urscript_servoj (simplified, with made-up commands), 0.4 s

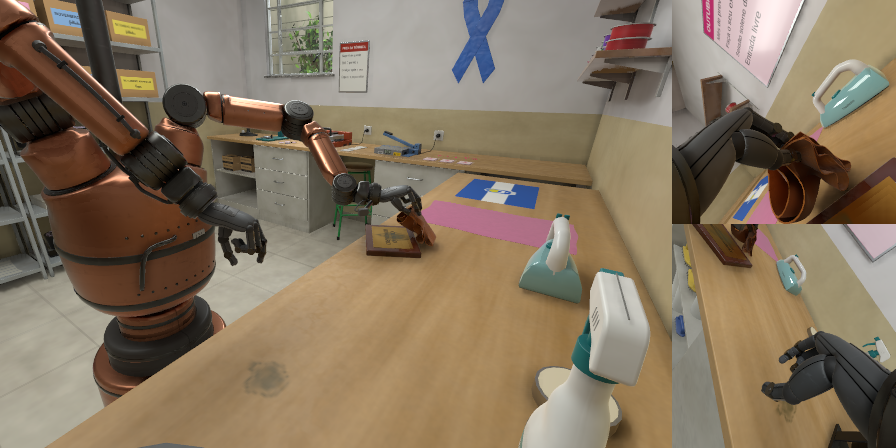R joints 16 48 19 114 16 -15 -64, 519 -67 977, 9 6 -99, 83 55 11, 21, tips 13 16 104, 12 63 105, 5 36 63, -8 34 56. L joints 53 76 42 82 -12 -60 -52, 662 429 960, 63 36 -69, -60 -34 -72, 1, tips 12 -27 106, 22 -40 105, 5 -42 106, -8 -36 47. Torso joints 231. Camera 932 -417 1246, -50 79 -36, 84 54 2
right: servoj([0.2739, 0.8429, 0.3388, 1.9894, 0.2742, -0.2691, -1.1091])
right: rq_move(189)
right: set_thumb([0.013, 0.016, 0.104])
right: set_index([0.012, 0.063, 0.105])
right: set_middle([0.005, 0.036, 0.063])
right: set_ring([-0.008, 0.034, 0.056])
left: servoj([0.9229, 1.3281, 0.7360, 1.4275, -0.2100, -1.0392, -0.9084])
left: rq_move(251)
left: set_thumb([0.012, -0.027, 0.106])
left: set_index([0.022, -0.040, 0.105])
left: set_middle([0.005, -0.042, 0.106])
left: set_ring([-0.008, -0.036, 0.047])
set_torso([0.231])

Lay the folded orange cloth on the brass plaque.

right: servoj([0.2740, 0.8417, 0.3389, 1.9900, 0.2741, -0.2689, -1.1089])
right: rq_move(188)
right: set_thumb([0.013, 0.015, 0.104])
right: set_index([0.012, 0.062, 0.105])
right: set_ring([-0.008, 0.035, 0.055])
left: servoj([0.9670, 1.4189, 0.6704, 1.5293, -0.3575, -1.2419, -0.8413])
left: rq_move(255)
left: set_thumb([0.015, -0.052, 0.097])
left: set_index([0.016, -0.029, 0.100])
left: set_middle([0.004, -0.032, 0.101])
